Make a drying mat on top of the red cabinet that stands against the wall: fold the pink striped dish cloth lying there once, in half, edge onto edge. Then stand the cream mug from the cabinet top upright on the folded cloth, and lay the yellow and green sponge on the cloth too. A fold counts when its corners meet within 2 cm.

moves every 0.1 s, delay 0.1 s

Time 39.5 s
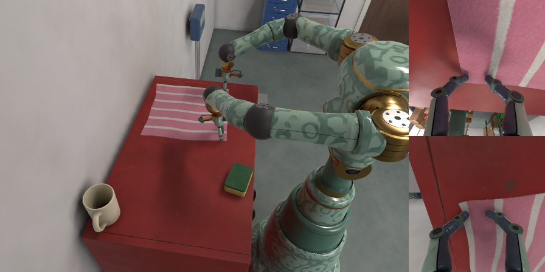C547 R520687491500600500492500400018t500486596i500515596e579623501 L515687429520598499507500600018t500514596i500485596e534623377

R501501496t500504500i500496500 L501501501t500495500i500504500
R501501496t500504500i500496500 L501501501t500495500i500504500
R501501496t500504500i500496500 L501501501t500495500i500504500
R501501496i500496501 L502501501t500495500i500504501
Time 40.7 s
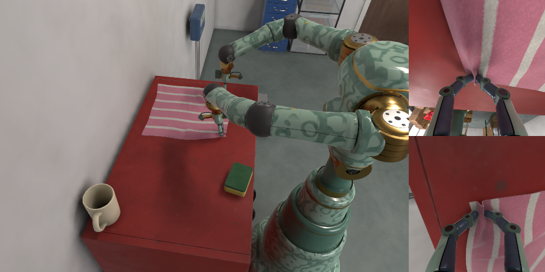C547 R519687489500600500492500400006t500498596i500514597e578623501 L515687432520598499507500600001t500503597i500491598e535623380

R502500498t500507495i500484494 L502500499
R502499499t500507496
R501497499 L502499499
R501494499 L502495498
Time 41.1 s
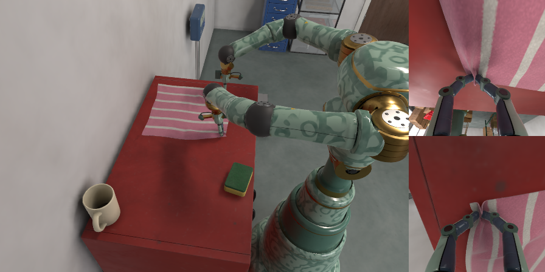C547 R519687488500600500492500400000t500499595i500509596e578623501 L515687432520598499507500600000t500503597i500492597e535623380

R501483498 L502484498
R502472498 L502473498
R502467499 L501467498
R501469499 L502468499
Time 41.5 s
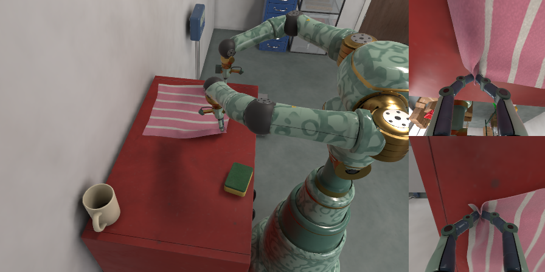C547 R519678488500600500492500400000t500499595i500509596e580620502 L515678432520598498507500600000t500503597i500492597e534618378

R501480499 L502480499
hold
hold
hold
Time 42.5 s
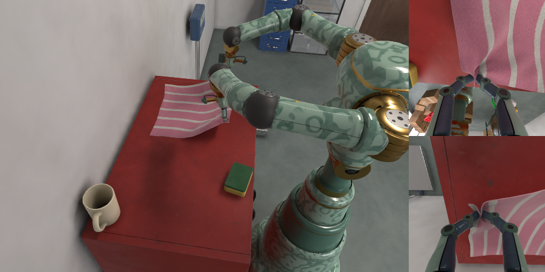C547 R522667488496600502492502400000t500499595i500509596e585617505 L517667431514599501508498600000t500503597i500492597e533609373

R527458496504502509500 L524458496506502514500e511451486
R523463496504502507500 L521463497505502512500e524435500
R522464496504502507500 L520464497504501512500e538426508
R525459496504502508500 L522459496505501514500e552427509
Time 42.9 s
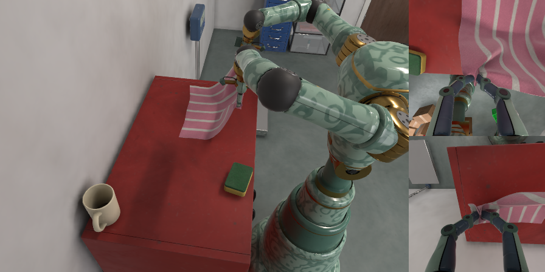C547 R533650486484598509488507401000t500499595i500509596e598612509 L527650430494599509512492599000t500503598i500492597e538587367

R527456496504502509500 L523455495505501514500e556439504
R523458496504501507500 L520457495505501512500e546459497
R516462496503501505500 L514462496504501509500e531476492
R509466497 L507466497502501505500e518487490
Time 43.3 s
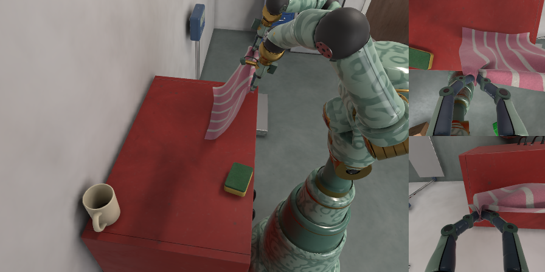C547 R544631485472595516484511402000t500499595i500509596e607609510 L536631429474595517516487598000t500503598i500492597e563559367

R505468498500500501500 L504468498
R501470499500500501500 L502470499
R496477499 L496477500
R487494500 L487493501
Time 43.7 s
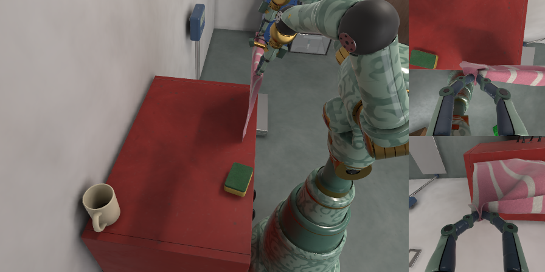C547 R545619485470594516484511402000t500499595i500509596e605606510 L537619428472594518517486598000t500503598i500492597e566557363

R479509502 L479509502
R474516503 L474517502500500501500
R473517502 L473518502
R473518502 L473518502
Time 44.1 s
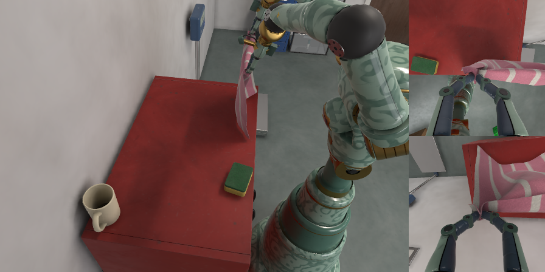C547 R537621486470594516484511402000t500499595i500509596e600605509 L529621430471594518517486598000t500503598i500492597e561560365

R472520502 L472520502
R471525503 L471525502
R471529503e482503494 L471529503e480522514
R472533503 L471533503e481525515
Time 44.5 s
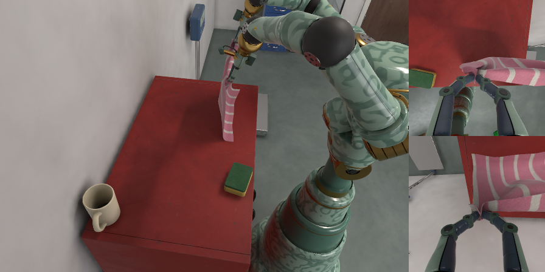C547 R523632488470594516483511402000t500499595i500509596e590607507 L515632432471594518517486598000t500503598i500492597e551569371

R472535503 L471535503e480529515
R471536502 L472537502e479533514
R472536502 L472537502e480535513
R474537502500500499500 L474538502500500499500e482539513
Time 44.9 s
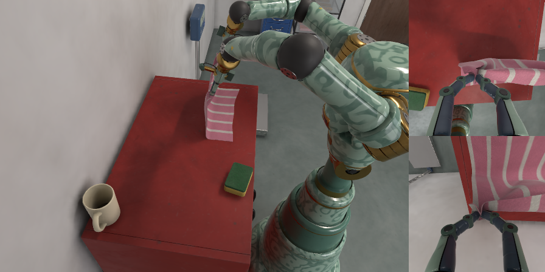C547 R512645490470594516484512402000t500499595i500509596e584610504 L503645434471594518517487598000t500503598i500492597e544578375

R481536502499500496500 L481536502499500496500e483542512
R498529499497500490500 L499529500496500490500e487537506
R515521497495501485500 L515521497494500485500e490531501
R524516496493501483500 L523516495493500483500e494524502
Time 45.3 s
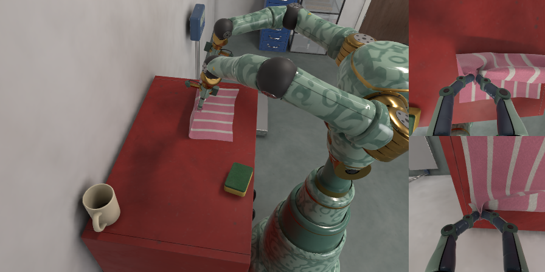C547 R504660491477596514484510402000t500499595i500509596e576614500 L496660435478596515516488598000t500503598i500492597e538594379

R526514496493500482500 L526515495493501483500e497518507
R526514496493500482500 L526515496493501483500
R525514496494501482500 L525514496493500483500
R522512496495501484500 L522512496494500485500
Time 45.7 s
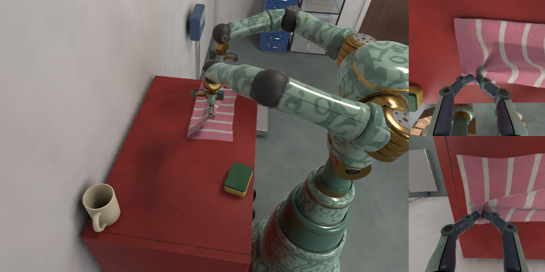C547 R516668489506600502485503401000t500499595i500509596e575617500 L507668433506600503515496599000t500503598i500492597e536603381

R518509497495500488500 L518509497495501488500e499520504
R510504497497500494500 L511504497497501493500
R504501498 L504501498
hold
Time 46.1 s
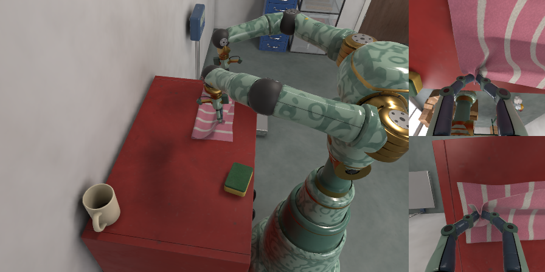C547 R522672488520598497485500401000t500499595i500509596e575619500 L513672432521598497515500599000t500503598i500492597e536608382

hold
hold
hold
R506507499 L506507498
R511516500 L511516498
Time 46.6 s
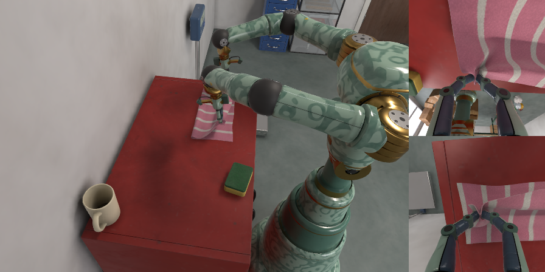C547 R523673488520598497485500401000t500499595i500509596e576619500 L514673432521598497515500599000t500503598i500492597e536608382

R513520500 L512520498
R512519500 L512520499
R510518499 L510518498
R509516499 L509516497
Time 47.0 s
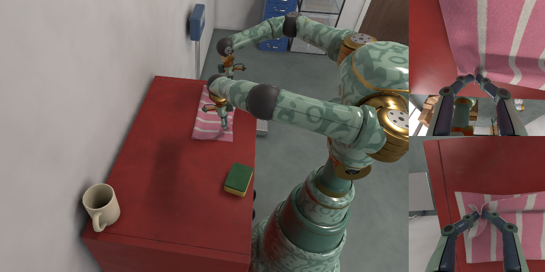C547 R527681489520598497485500401000t500499595i500509596e578622501 L518681432521598497515500599000t500503598i500492597e535611382

R507514498 L507514497
R506512498i500490496 L506512498
R504507500t500500499i500494498 L504507497t500496496i500510495
Rt500490501i500503500 L502502496t500507499i500498499
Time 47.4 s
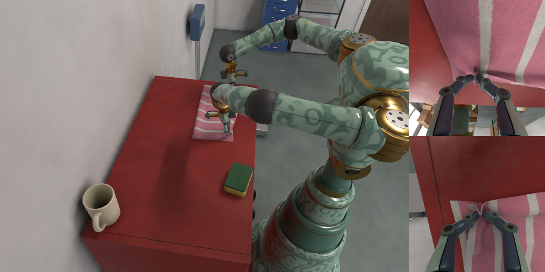C547 R529687488520598497485500401000t500499595i500509596e579624502 L520687431521598497515500599000t500503597i500492597e535615382

R502499502t500483502i500509501 L501500496t500515499i500490499
R502499502t500483501i500511501 L501500496t500515500i500487500
R501499502t500488501i500508501 L501499496t500514499i500490500
R501499502t500492500i500506500 L501499496t500510499
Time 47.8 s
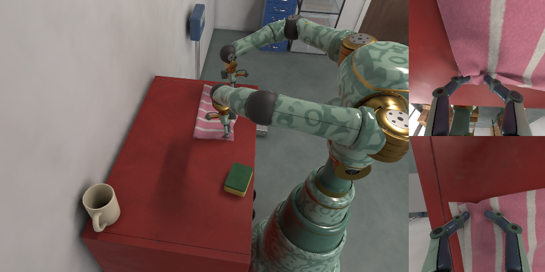C547 R529687490520598497485500401021t500484596i500516596e580624502 L520687430521598497515500599021t500516596i500485596e535615381

R501499502t500495500i500504500 L501499496i500497500
R502499502t500496500 L500499496t500501500i500501500
R502499501t500499500i500500501 L500499496t500493500i500508498
R501496501t500507499i500491498 L501497496t500489499i500514496
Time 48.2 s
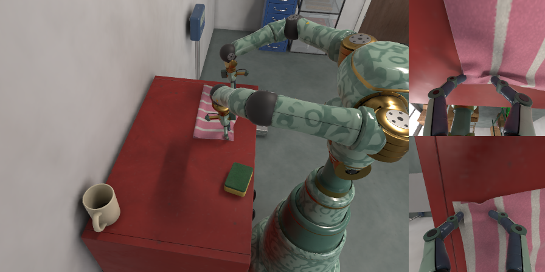C547 R530687491520598497485500401032t500477596i500520596e580624502 L520687429521598497515500599027t500522595i500483596e534614380

R501484500t500511498i500485496 L501484497e500489499
R501470499i500487496 L501470498t500494499i500507498e500479497
R502464499t500498501i500506502 L502464498t500497500i500502501
R502465499i500510503 L502466498t500506502i500487504
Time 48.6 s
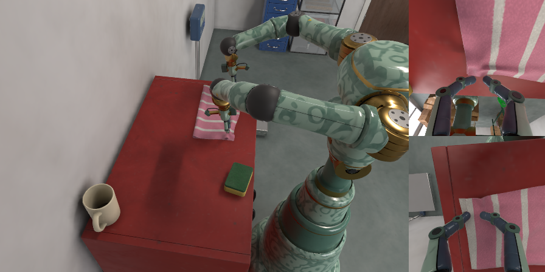C547 R530677491520598497485500401011t500487595i500509594e582620503 L520677428520598497515500599007t500512594i500494593e534607377

R501478499 L501478499
L501491499
R501498499
hold
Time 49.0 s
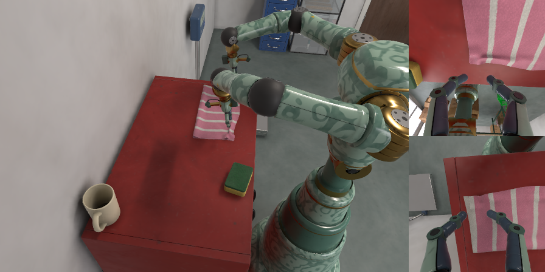C547 R530672492520598497485500401026t500481596i500518597e583618504 L520672429521598497515500599026t500519596i500482597e535604377

L500498497500499501500t500506500i500494500
R502493500501500501500 L492493489500498506500t500517500i500483500
R503486502502500503500 L482486480499497511500t500526500i500472500
R505481504503500504500 L475481472498496515500t500524500i500474500
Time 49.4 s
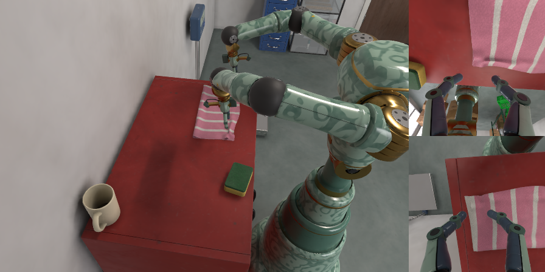C547 R530670492519598498485500401026t500481596i500518597e583618504 L517670426515599497513501599045t500529597i500473597e534602375

R506479506503499505500 L471478468498495517500i500483499e505475482
R506478506503499505500e511491505 L470477467498495518500t500507499
R505477506502500505500 L469477467498495519500
R505477506502500505500 L469477466498495519500e505485478
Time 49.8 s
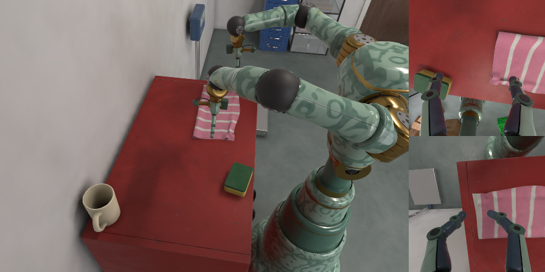C547 R532660495511599502486504401026t500481596i500518597e589614507 L502660412487599494504507600083t500549596i500451597e537589365

R506478506503500505500 L469477466498495519500e502495474
R506479505503500505500 L469478466498495519500e500503471
R505479506503500506500 L469479467498495519500e499508471
R506480507503500506500 L469480467498496519500e498512473
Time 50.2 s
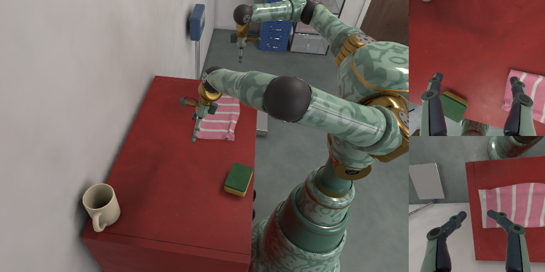C547 R534652498505600506485506401026t500481596i500518597e593613508 L489651399464593490496509600083t500550596i500451597e538588356

R507482508503500505500 L469483467498496518500e498515476
R507483508503500505500 L468485467498495518500e498520477
R506485508503499505500 L468487467498495519500e498522479
R507486509502499505500 L469488466499495519500e499523480
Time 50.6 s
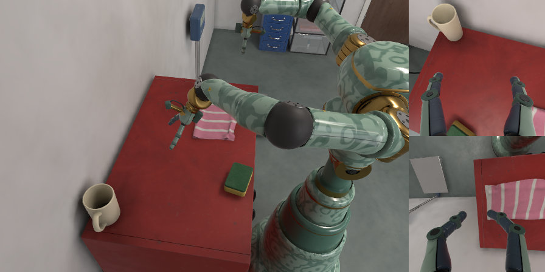C547 R536644502496599511485510402026t500481596i500518597e600611509 L473643384438577484485508599083t500550596i500451597e537596342

R508487509502500505500 L469488466498495519500e499526483
R508487509503500505500 L468489467498495519500e499527487
R507486509503500505500 L468489467498495519500e499526491
R507487509503500505500 L468489467498495519500e498526494
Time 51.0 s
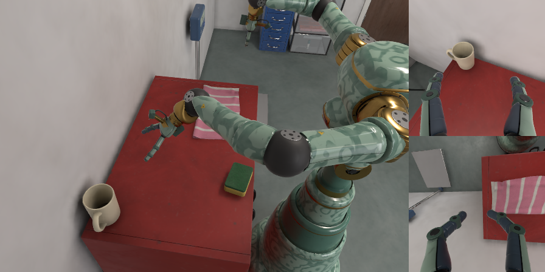C547 R539639507489598514485512402026t500481596i500518597e605611510 L458638370421557478476505597083t500550596i500451597e537606335

R507487509503500505500e504500501 L469489467498495519500e498527498
R507488508502500505500e508500501 L473490471498496517500e498524502
R506491507502500504500 L479493477498497514500e497520505
R504495504 L488496487499498508500e499512505
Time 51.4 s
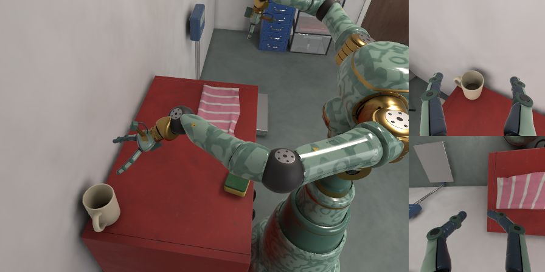C547 R541635510483597517484514402026t500481596i500518597e608611510 L447635359412538472470501595083t500550596i500451597e536614334

L497498495
R501499499
hold
L501499499
hold
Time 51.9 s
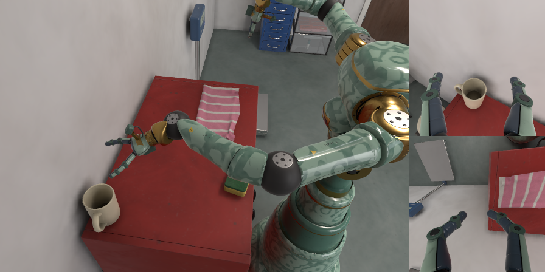C547 R541634511482597518484515402026t500481596i500518597e609611510 L444634357411534470469500595083t500550596i500451597e536617335

Lt500501499i500499499
Lt500508496i500492496
Lt500516490i500483490
Lt500520485i500479485
Lt500516487i500483486
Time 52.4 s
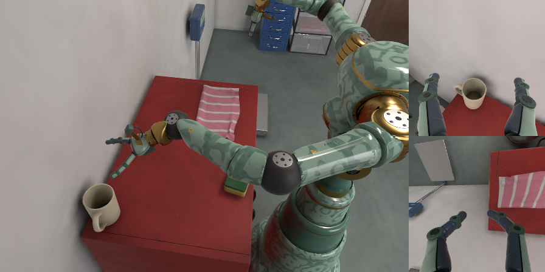C547 R541634511482597518484515402026t500481596i500518597e609611510 L444634357411534470469500595083t500557592i500444594e536617335

hold
hold
hold
hold
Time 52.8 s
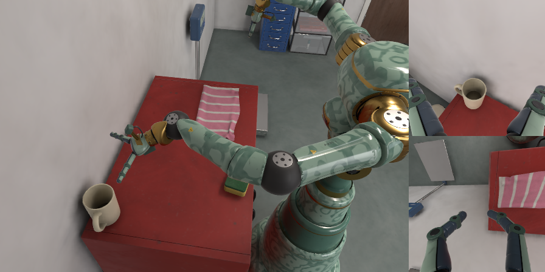C547 R541634511482597518484515402026t500481596i500518597e609611510 L444634357411534470469500595083t500573579i500427580e536617335

R501500499 L502501499e499507502
R501505499e497508500 L501506500e499522503
R500513499e496517500 L501513499e499536504
R500519499e496524500 L501520499e499545505
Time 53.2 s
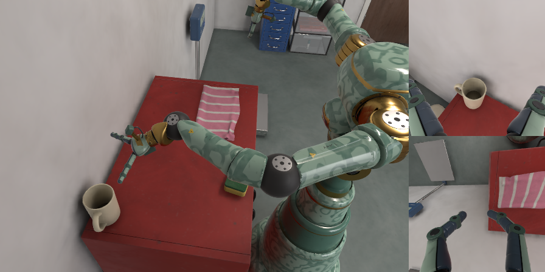C547 R541635511482597518484515402026t500481596i500518597e609613510 L444635358411534471469500595083t500573579i500427580e536621335

R501524499e497527500 L501525499e499548506
R502528499e498528501 L501529499e500549508
R501527499e498527501 L501527499e500544508
R501523499e497525500 L502523499e499538507
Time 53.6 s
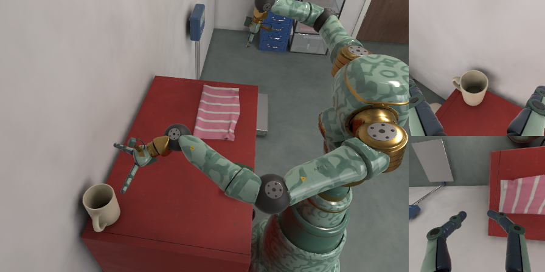C547 R541648511482597518484515402026t500481596i500518597e609627511 L444648358411535470469500595083t500573579i500427580e536645338

R501521499e497524500 L502521499e499536508
R501520499e497523500 L501520499e499534508
R501520499e497523500 L501521499e499533509
R501518499e497522500 L501519499e499532509
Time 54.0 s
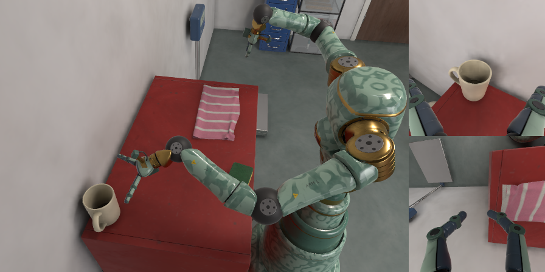C547 R541657511482597518484515402026t500481596i500518597e609636511 L444657358411535470469500595083t500573579i500427580e536660340

R502519499e497522500 L501518499e499532510
R502519499e497522500 L502518499e499533511
R501517499e497522500 L502517499e499534514
R501511499e495522500 L502511499e498531516
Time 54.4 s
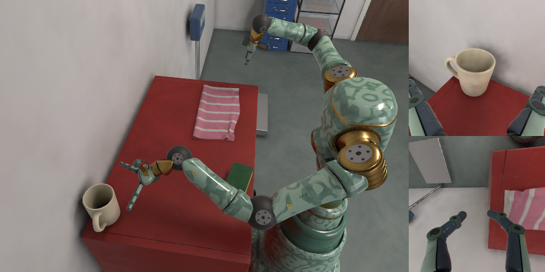C547 R541666511482597518484515403026t500481596i500518597e609645511 L444666357411534470469500595083t500573579i500427580e536675344

Re495515500 Le498521517
R497506499 L497500497
L498505498500500499500
hold
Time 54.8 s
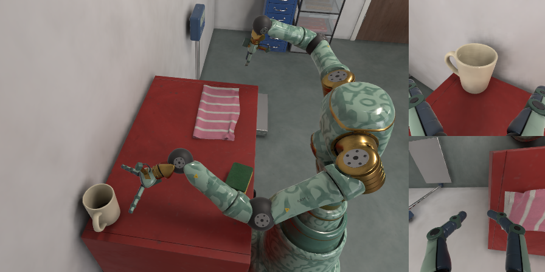C547 R541667511482597518484515402026t500481596i500518597e608647511 L445667357411535470468501595083t500573579i500427580e536675345

L501502498
hold
L501502498
L501501499e498494492
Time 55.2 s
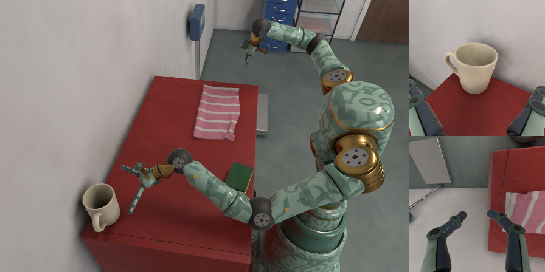C547 R541667511482597518484515402026t500481596i500518597e608646511 L445667357411535470469501595083t500573579i500427580e536675345

Le497486485
Le497481484
R503498500 Le498480486
Le498480488
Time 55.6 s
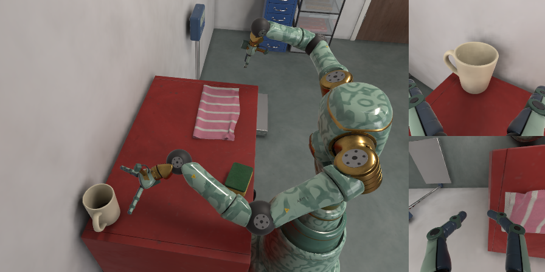C547 R541667511482597518484515403026t500481596i500518597e608647511 L444667357411535470468501595083t500573579i500427580e535671340

Le498480490
Le498480492
Le498483495
L501499498
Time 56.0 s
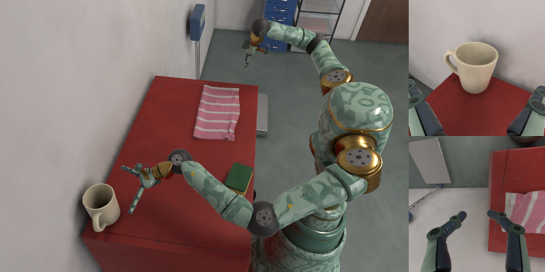C547 R541667511482597518484515402026t500481596i500518597e608647511 L444667357411535470469501595083t500573579i500427580e535662335

hold
hold
L500500499i500501501
L493504496500500501500t500488510i500512510
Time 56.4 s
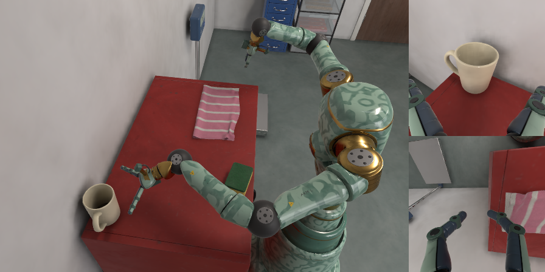C547 R541667511482597518484515402026t500481596i500518597e608646511 L444667357411535470469501595083t500573579i500427580e534660334

L485508494e495507516
L481510493500499501500i500511508
L480511492500499501500t500495503i500503502
L482509492500500502500i500503502
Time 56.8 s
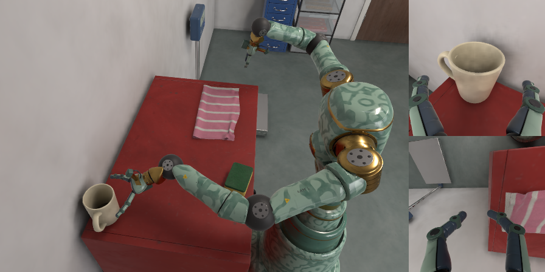C547 R541667511482597518484515402026t500481596i500518597e608646511 L436671354411534469468500595083t500561589i500439589e532662341

L485508494
L492505496
hold
hold
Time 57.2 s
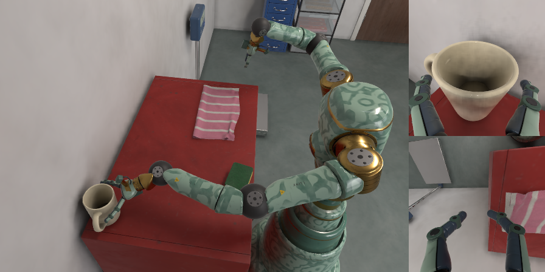C547 R541667511482597518484515402026t500481596i500518597e608646511 L432674353410533470468500595083t500560590i500440591e531661346

L502499499t500495504i500506504
Lt500489507i500512506
Lt500489506i500513506
Lt500488503i500512503
Lt500491501i500512501
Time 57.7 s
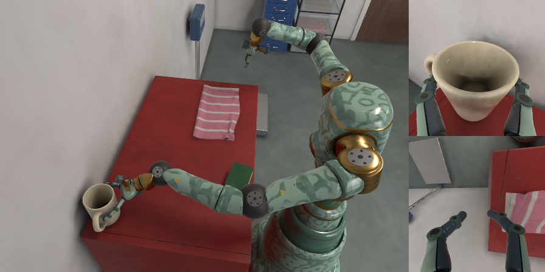C547 R541667511482597518484515402026t500481596i500518597e608646511 L432674353410533470468500595083t500550596i500451596e531661346

Li500513500
Lt500497500i500499500
Lt500492502i500510502
Lt500480503i500533498
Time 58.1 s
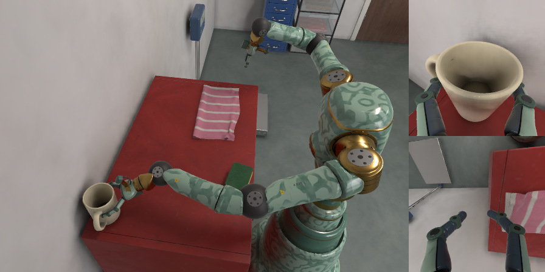C547 R541667511482597518484515402026t500481596i500518597e608646511 L432674353410533470468500595074t500544596i500458596e531661346

Lt500466499i500553485
L502498499t500460496i500557479
L503489499t500460494i500556477
L505477499t500459493
